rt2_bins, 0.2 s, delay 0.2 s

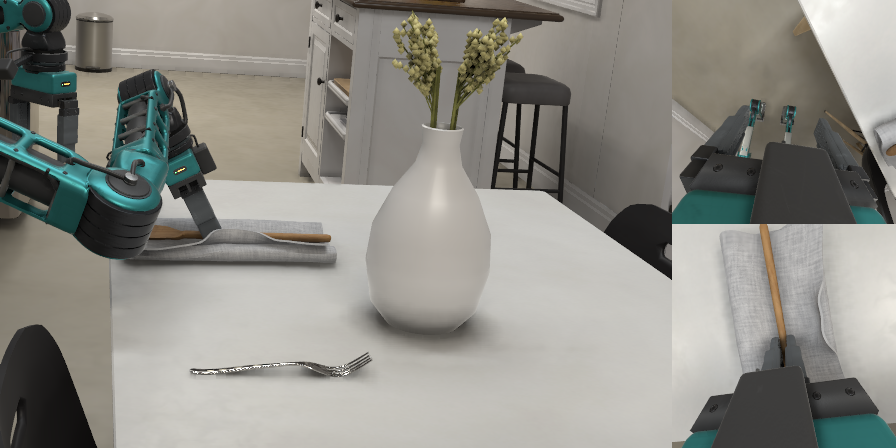R 486 -361 776, 34 -32 -88, -68 -73 0, 10. L 472 -25 830, 0 0 -100, 0 -100 0, 94. Camera -680 -1353 1232, 80 53 -27, 57 -81 8

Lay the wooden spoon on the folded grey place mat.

0 128 128 128 128 128 128 175 128 128 128 128 128 128 0
